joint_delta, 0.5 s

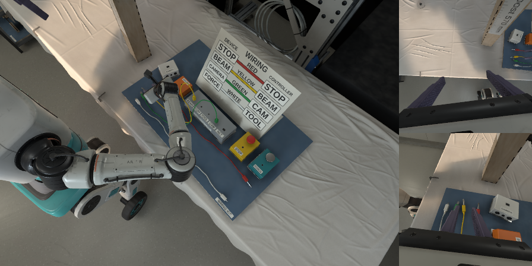R joints 68 52 -87 100 -78 44 -43, 486 -99 83, 15 65 -74, 97 -22 0, 38. L joints 116 72 -79 116 -79 106 -134, 407 336 365, 29 0 -96, 0 -100 0, 128. Torso joints 311. Base. Camera 153 -604 976, 30 20 -93, 56 -83 0

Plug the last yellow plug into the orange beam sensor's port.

R455474532421595537323500 B500500500
